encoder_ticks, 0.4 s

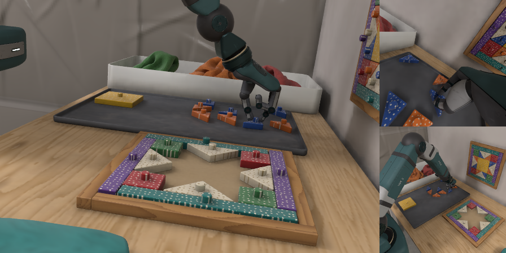R joints -16 47 96 -2 22, 673 204 823, 1 24 -97, 100 -3 0, 3, tips 15 33 124, 16 58 125, 7 44 69. Torso joints 591. Base. Camera 586 -661 1033, -7 96 -28, 99 10 9
1866,2579,3140,2025,2299,3,15,33,124,16,58,125,7,44,69,591,0,0,2048

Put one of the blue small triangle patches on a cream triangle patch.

1865,2545,3142,2057,2300,0,15,35,123,16,56,124,7,44,69,591,0,0,2048
